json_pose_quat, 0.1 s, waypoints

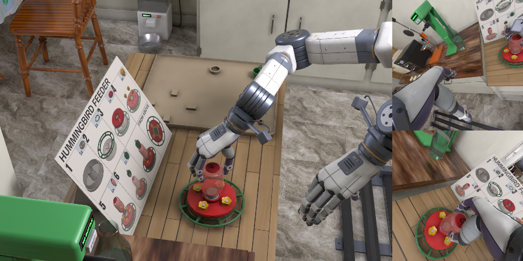R 588 -247 122, 2 1 -100, 100 -4 2, 49, tips 15 14 124, 24 78 125, 5 79 125, -10 43 56, -22 42 51. L 456 47 272, 0 0 -100, -100 0 0, 96, tips 15 12 123, 21 -106 124, 4 -106 125, -13 -107 122, -28 -104 102. Base. Camera 958 630 1099, -26 -70 -66, -94 35 0
{"right": {"position": [0.588, -0.247, 0.122], "rotation": [0.003, 0.721, 0.693, 0.009], "gripper": 0.049, "thumb": [0.015, 0.014, 0.124], "index": [0.024, 0.078, 0.125], "middle": [0.005, 0.079, 0.125], "ring": [-0.010, 0.043, 0.056], "little": [-0.022, 0.042, 0.051]}, "left": {"position": [0.456, 0.047, 0.272], "rotation": [0.000, -0.707, 0.707, 0.000], "gripper": 0.096, "thumb": [0.015, 0.012, 0.123], "index": [0.021, -0.106, 0.124], "middle": [0.004, -0.106, 0.125], "ring": [-0.013, -0.107, 0.122], "little": [-0.028, -0.104, 0.102]}, "base": [0.000, 0.000, 0.000]}

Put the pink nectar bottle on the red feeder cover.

{"right": {"position": [0.588, -0.247, 0.117], "rotation": [0.002, 0.806, 0.592, 0.003], "gripper": 0.036, "thumb": [0.019, 0.045, 0.116], "index": [0.022, 0.061, 0.122], "middle": [0.005, 0.062, 0.120], "ring": [-0.010, 0.043, 0.055], "little": [-0.021, 0.040, 0.052]}, "left": {"position": [0.456, 0.046, 0.272]}}
